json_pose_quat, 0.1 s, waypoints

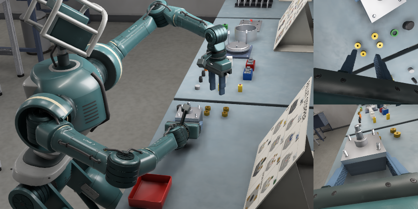R 398 143 26, -4 96 -29, 100 4 0, 84. L 482 270 107, 0 0 -100, -75 66 0, 42. Base. Camera 796 -1417 943, -27 84 -46, 96 27 -7
{"right": {"position": [0.398, 0.143, 0.026], "rotation": [0.429, -0.556, -0.581, -0.411], "gripper": 0.084}, "left": {"position": [0.482, 0.270, 0.107], "rotation": [0.002, -0.414, 0.910, 0.001], "gripper": 0.042}, "base": [0.000, 0.000, 0.000]}

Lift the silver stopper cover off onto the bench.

{"right": {"position": [0.398, 0.142, 0.026], "rotation": [0.429, -0.557, -0.581, -0.411], "gripper": 0.074}, "left": {"position": [0.459, 0.243, 0.117], "rotation": [-0.001, -0.286, 0.958, -0.001]}}
